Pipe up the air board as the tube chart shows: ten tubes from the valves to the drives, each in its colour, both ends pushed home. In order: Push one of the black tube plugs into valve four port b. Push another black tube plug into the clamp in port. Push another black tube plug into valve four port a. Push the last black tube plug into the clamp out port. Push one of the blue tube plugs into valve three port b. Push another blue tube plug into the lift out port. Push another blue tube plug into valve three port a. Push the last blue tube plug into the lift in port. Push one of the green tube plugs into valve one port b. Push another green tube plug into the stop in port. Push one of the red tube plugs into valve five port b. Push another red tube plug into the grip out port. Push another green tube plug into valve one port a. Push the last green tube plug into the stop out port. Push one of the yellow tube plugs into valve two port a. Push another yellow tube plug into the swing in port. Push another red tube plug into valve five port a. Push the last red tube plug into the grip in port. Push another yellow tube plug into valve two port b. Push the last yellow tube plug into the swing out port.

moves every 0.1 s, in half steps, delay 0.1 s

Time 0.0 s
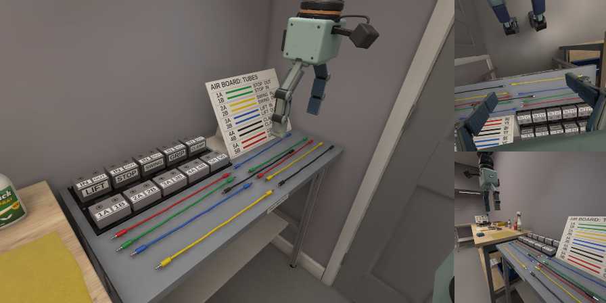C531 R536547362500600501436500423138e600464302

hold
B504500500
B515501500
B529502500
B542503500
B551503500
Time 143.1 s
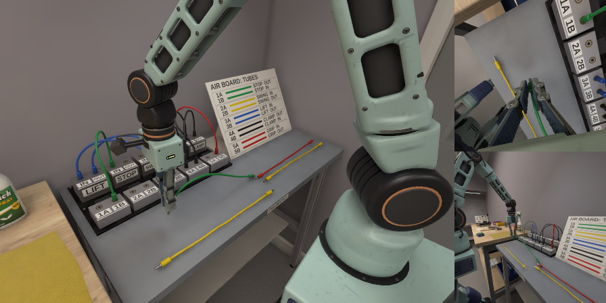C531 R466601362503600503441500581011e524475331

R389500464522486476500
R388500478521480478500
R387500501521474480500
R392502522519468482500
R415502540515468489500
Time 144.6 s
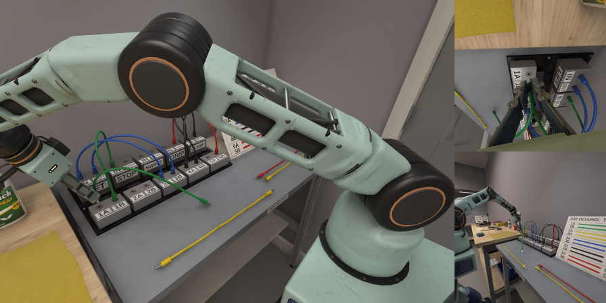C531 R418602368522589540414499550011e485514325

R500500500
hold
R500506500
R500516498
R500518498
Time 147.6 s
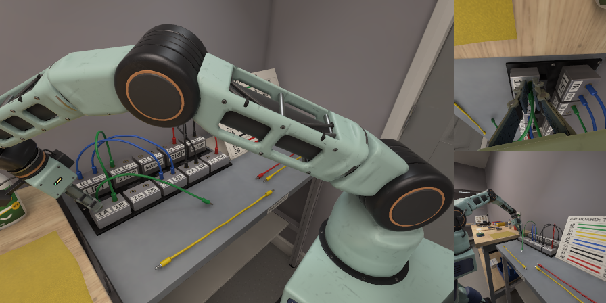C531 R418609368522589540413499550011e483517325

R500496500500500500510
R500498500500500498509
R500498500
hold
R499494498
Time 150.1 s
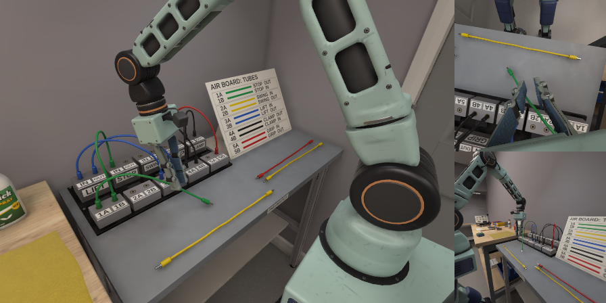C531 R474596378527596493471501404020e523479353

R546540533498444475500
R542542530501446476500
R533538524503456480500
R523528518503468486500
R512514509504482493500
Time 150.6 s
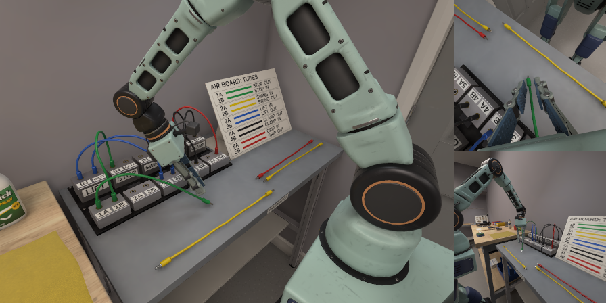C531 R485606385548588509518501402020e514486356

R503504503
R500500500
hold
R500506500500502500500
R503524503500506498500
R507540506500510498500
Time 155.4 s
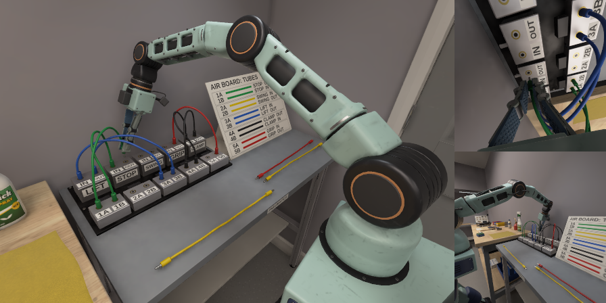C531 R423598420471592472571500429011e515517391

R500500500
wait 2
R500512500
R500522502
R500522502
R501514502
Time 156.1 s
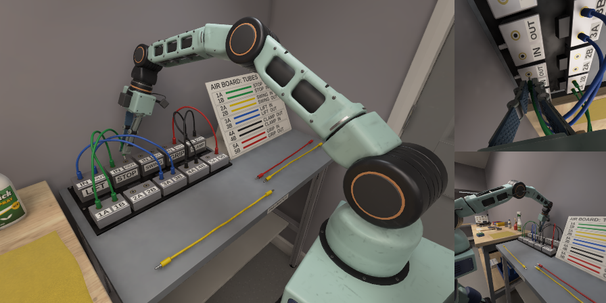C531 R423600420471592472571500429011e514518391

R502510500
R500510498
R500512498
R502512500
hold
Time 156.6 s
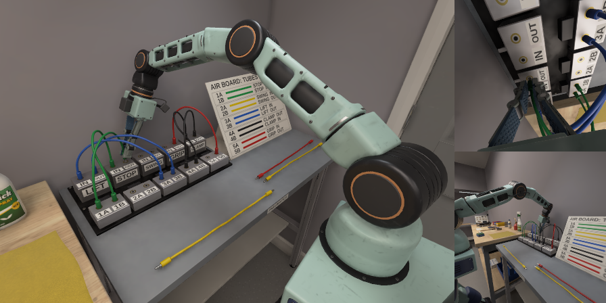C531 R423603420471592472571501429011e514519392

hold
hold
R502514499
R502522499
R502528499
R504530499
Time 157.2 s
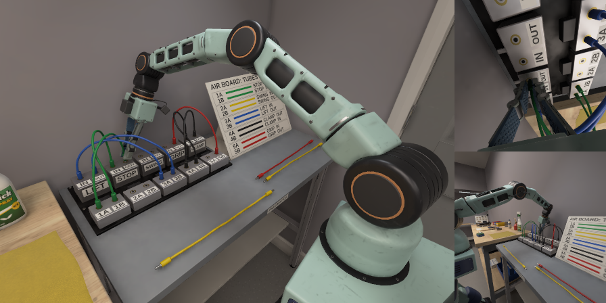C531 R423605420470591472571501429011e515519392

R504532499
R504532499
hold
R504524499
R502516499
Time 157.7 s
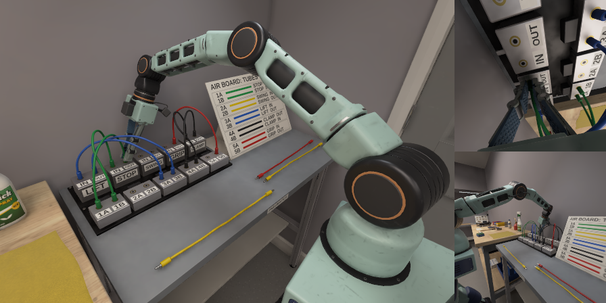C531 R423606420469591472571502429011e515520392

R502506500
R502500500
R502496500
hold
R502494500
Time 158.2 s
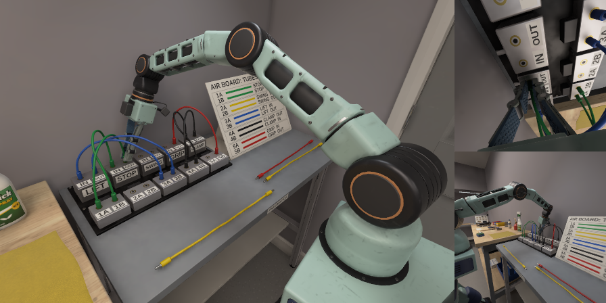C531 R423606420471591472571501429011e514520392

hold
hold
R500498500
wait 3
R502498500500500500510
R502498500500500500509
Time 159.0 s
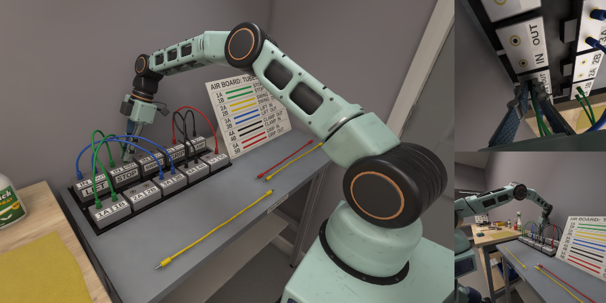C531 R423606420471592472571501429011e514520392

hold
hold
R503494503
R515470514500502498500
R529446525503512497500
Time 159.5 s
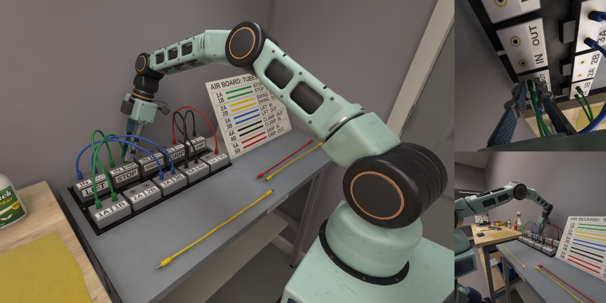C531 R424604421472592472571500429020e514519392

R539428527508526492500
R542420522509540486500
R538424513510552482500
R536434506511558478500
R531444497510560476500
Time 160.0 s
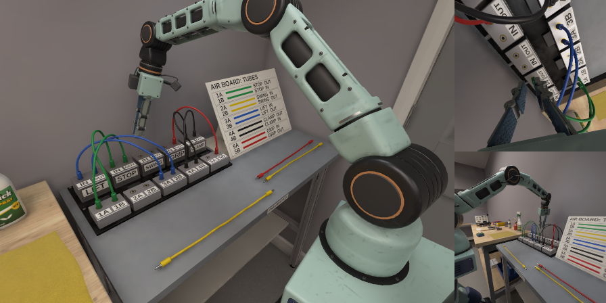C531 R434585426475596489542501409020e521502384

R530452486506560473500
R527462480502558472500
R525470471500558471500
R525480461498558471500
R525486452494558472500
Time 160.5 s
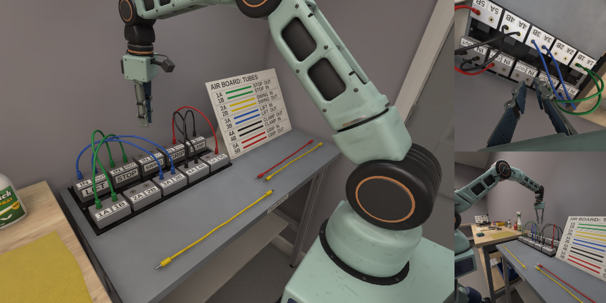C531 R442573421496600502487501401020e517493371

R527492445490558473500
R528500443488558473500
R527508438484558474500
R527514434481558475500
R529520435478558479500
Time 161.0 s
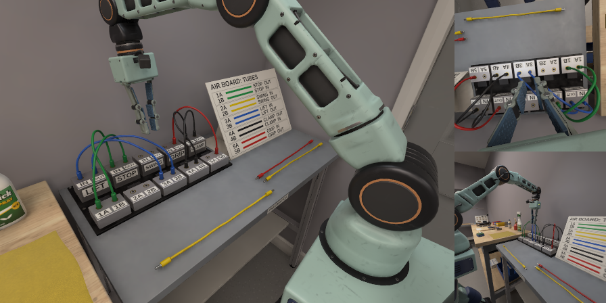C531 R449572405517598487437501423020e510495366

R530526431476558480500
R530530433473558484500
R532534433471558485500
R533538436470558489500
R531544435471558493500
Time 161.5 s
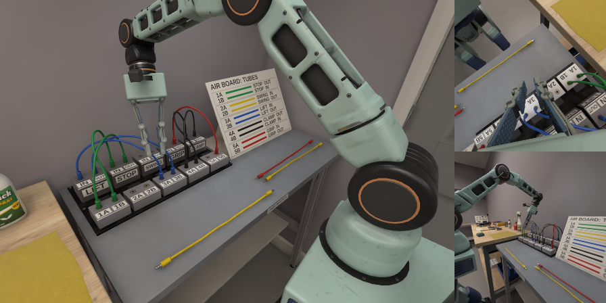C531 R458581387516587454406500467020e512494367

R533548436470558495500
R533550436469558499500
R535554436469558503500
R538556435470556505500
R538560433472558508500
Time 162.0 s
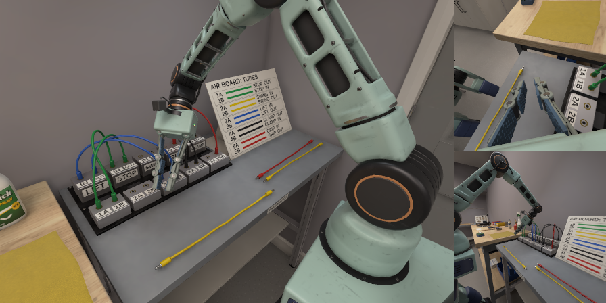C531 R467595369485570430402500522020e522488370

R538560433473556512500
R538560433474554515500
R537556437478552513500
R531544448485542513500
R523530464491528510500
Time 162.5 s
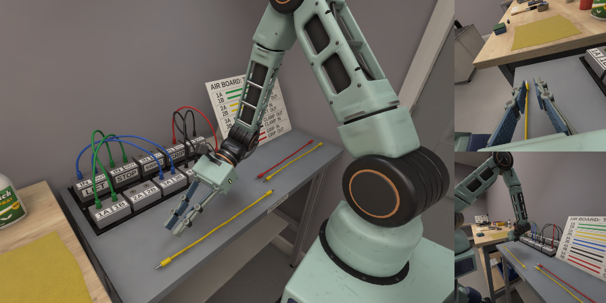C531 R476611351442548435425500566020e532490381

R510516482495514505500
hold
hold
hold
R492516490500496500500
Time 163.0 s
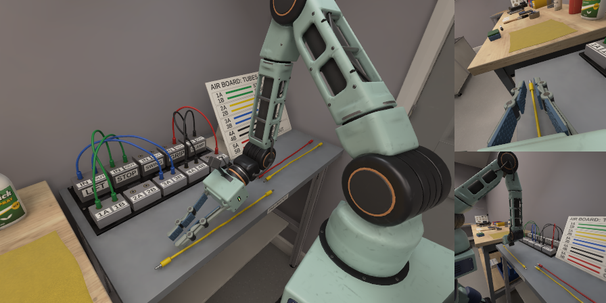C531 R478613347434544439432500573020e535496388

R482532479500494500500
R480534479
R487524485
R493516488
R492514492
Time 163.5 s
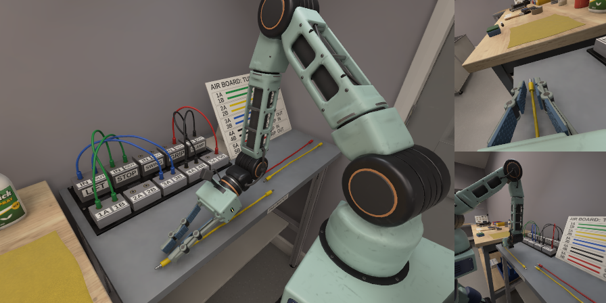C531 R474620343436544437430500571020e530502391

R494510492
R497508495
hold
hold
R500500500500498500480
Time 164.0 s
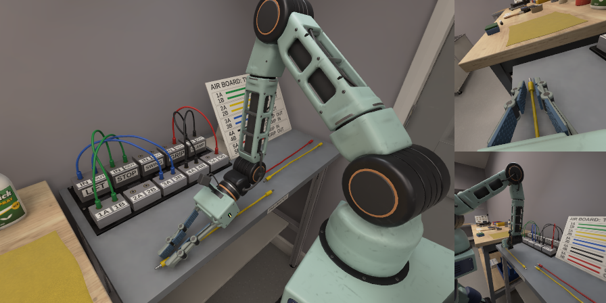C531 R473622342436544437430500571020e528505392

hold
hold
hold
hold
hold
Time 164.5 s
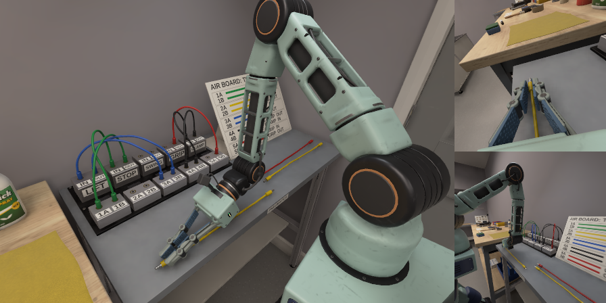C531 R473622342436544437429500571011e528505392

hold
hold
R495478503510502490500
R490456506521502480500
R486452509530502470500
R480460516533506463500
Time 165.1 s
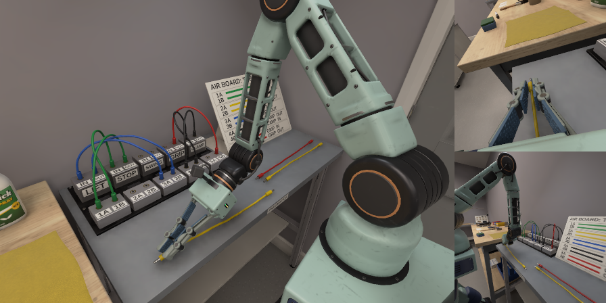C531 R472616343441556443430500572011e529494383

R478468515536508461500
R480472514536508461500
R483478510534508461500
R486482507533508463500
R489484502530506466500
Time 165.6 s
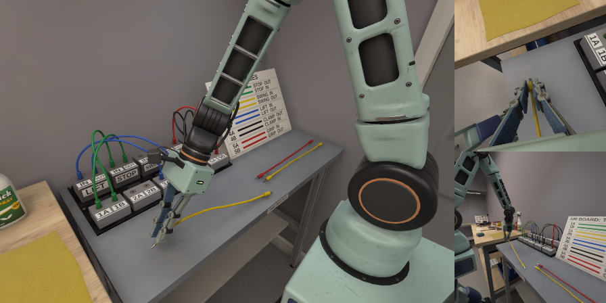C531 R467608346465588469435501576011e534473349

R492486500531504464500
R492488500532504458500
R491492504535500455500
R488492509540494452500
R481494518544486453500
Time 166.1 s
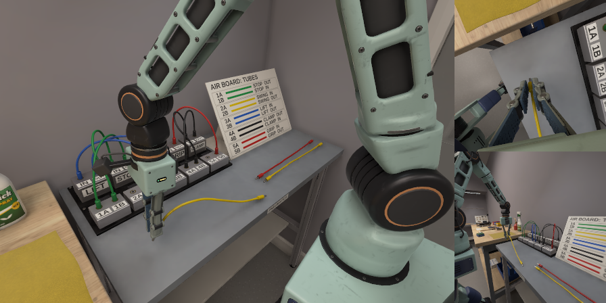C531 R463604347499600499437500577011e527473330

R475496527543476457500
R469498538539464464500
R464498551531452474500
R461496561520444484500
R462496567510440494500
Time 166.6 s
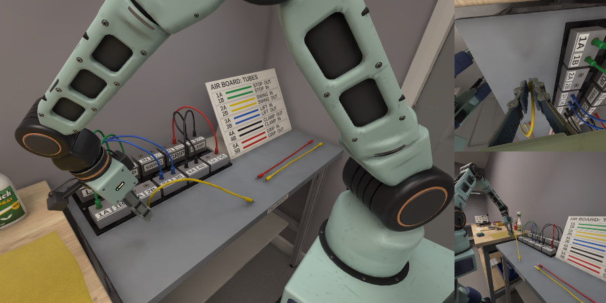C531 R454601357523590537415499553011e508485317

R462496569504438499500
R461496571500436500500
R462498565498440500500
R468500558498448500500
R472500551500456502500
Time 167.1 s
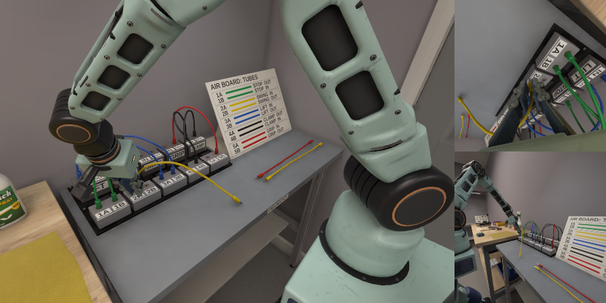C531 R443600375500589546400501499011e509484323

R476504540500468502500
R481506530500478500500
R482508525500486500500
R488508518
R494504509500498500500
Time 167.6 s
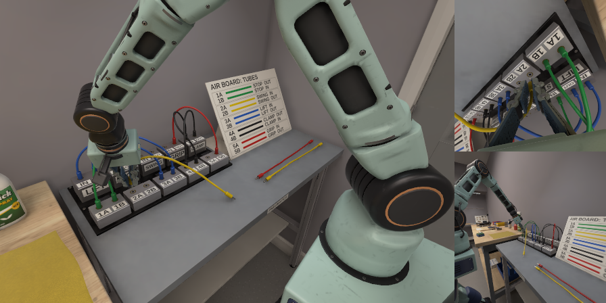C531 R438602384489589544403501476011e509484330

R498500500
hold
hold
hold
hold
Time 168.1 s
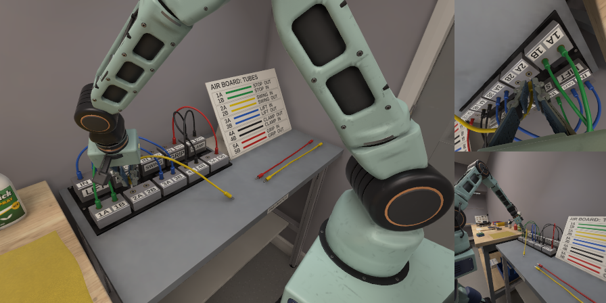C531 R437602385489589544403501475011e509484331

R500510500
R502518500
R500518500
R500512498
R502510500
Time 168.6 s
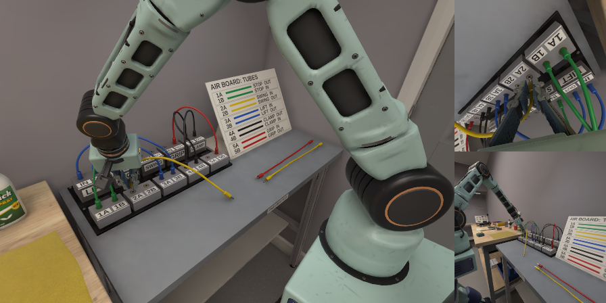C531 R437605385489589544403501475011e507486331

R502512500
R500512500
R502512500
R502508500
hold
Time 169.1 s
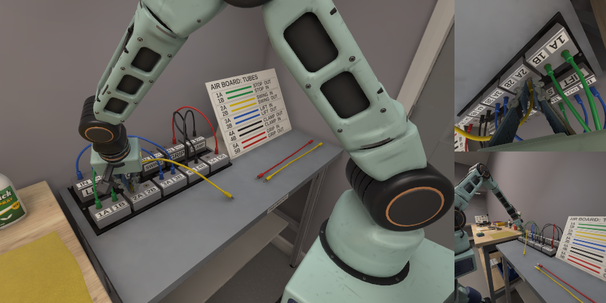C531 R437607385489589545403500475011e506487330

hold
R502514500
R502520500
R504522501
R504524499
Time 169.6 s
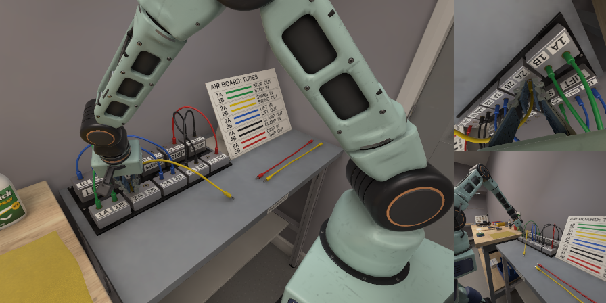C531 R437608385488589545403500475011e505487330

R504526499
R504524499
hold
R504520499
R504512501
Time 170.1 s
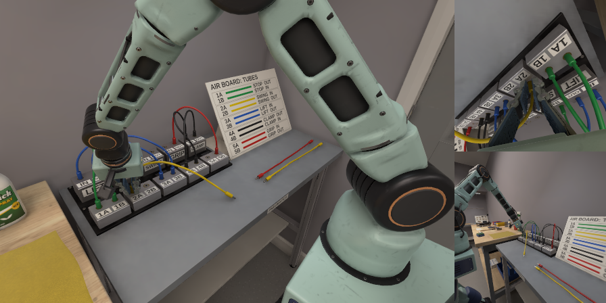C531 R437610385488588546403500475011e504488329

R502506500
R502500500
R502496500
hold
hold
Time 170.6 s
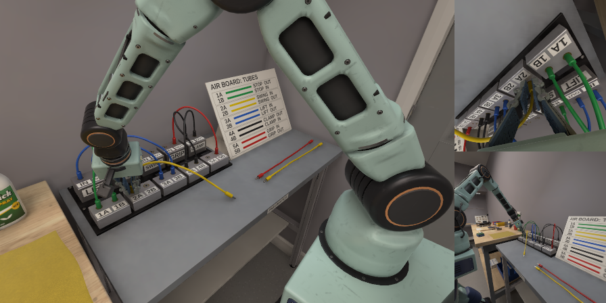C531 R437610385489589544403500475011e505488330

R500500500500500500500
hold
hold
hold
R500500500500500500510
R500500500500500500509
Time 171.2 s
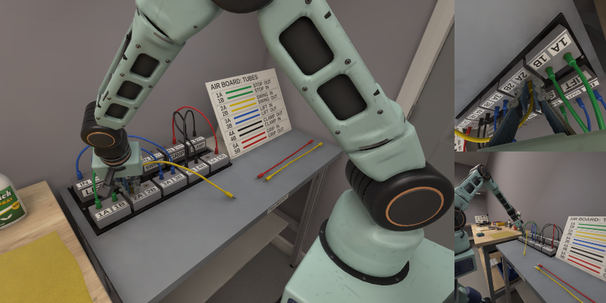C531 R437610385489589545403500475011e505488330

hold
hold
R503492495
R511472480498498500500
R528454469494492499500
R555448467489480495500
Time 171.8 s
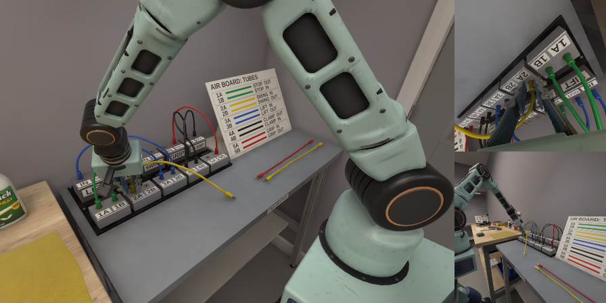C531 R438607383489589544403500474020e507486329

R582456476481468492500
R602466486474456488500
R612474495471450483500
R610482503472448479500
R605490508473446475500
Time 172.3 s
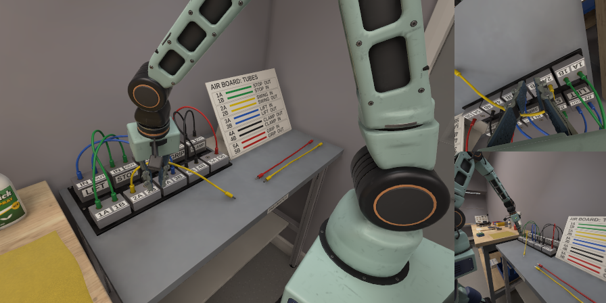C531 R461596377486596523417501445020e532471338

R597496516475446474500
R591502523476446470500
R582508529479448466500
R572516537483448465500
R564524541486448464500
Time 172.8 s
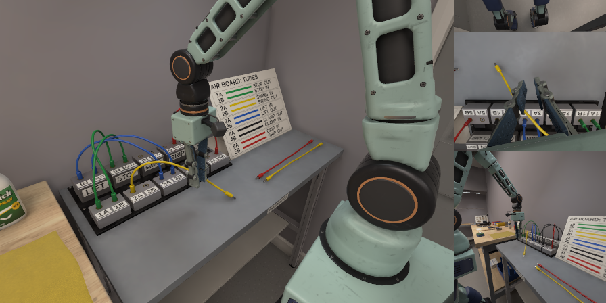C531 R487596382506600498454501411020e540470347

R556528542490450463500
R546534539496452464500
R537538535497454467500
R526536529500462471500
R516526518503474480500
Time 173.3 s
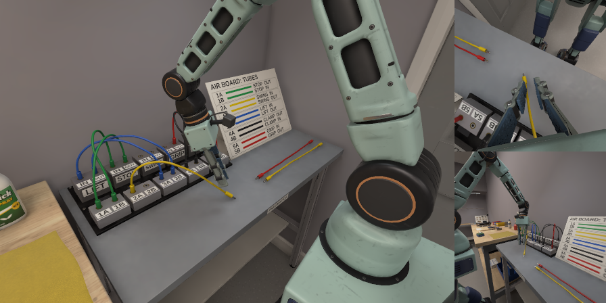C531 R501604392539592500499501400020e528479359

R508512508502486490500
hold
hold
hold
R502522500500510500500
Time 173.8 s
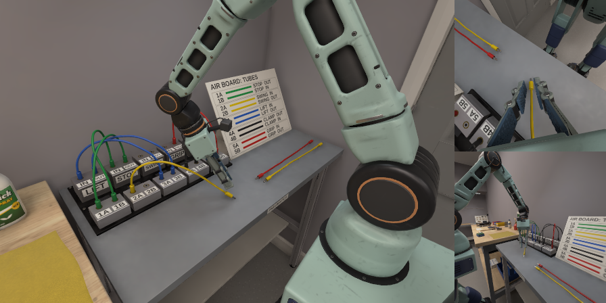C531 R504607395547588506511501401020e523482360

R503540503500518500500
R503542505500514500500
R501530504
R501522502
R500518502
